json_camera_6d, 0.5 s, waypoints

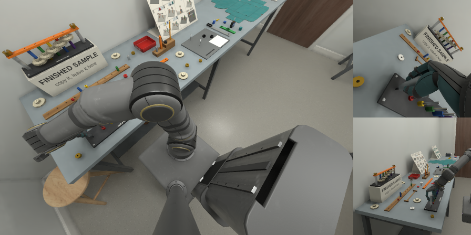R -395 64 501, 2 43 90, -60 -71 36, 11, tips 13 27 104, 20 49 105, 6 51 106. Base. Camera 551, 0 -44 -90
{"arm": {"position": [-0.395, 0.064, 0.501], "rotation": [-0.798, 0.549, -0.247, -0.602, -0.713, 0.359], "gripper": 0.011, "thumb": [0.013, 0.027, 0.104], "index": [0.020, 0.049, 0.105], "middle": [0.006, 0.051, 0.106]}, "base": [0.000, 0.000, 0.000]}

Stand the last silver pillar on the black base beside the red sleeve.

{"arm": {"position": [-0.395, 0.076, 0.525], "rotation": [-0.798, 0.549, -0.249, -0.603, -0.713, 0.359], "gripper": 0.000, "thumb": [0.014, 0.035, 0.102], "index": [0.019, 0.047, 0.104], "middle": [0.005, 0.046, 0.104]}, "base": [0.000, 0.000, 0.000]}
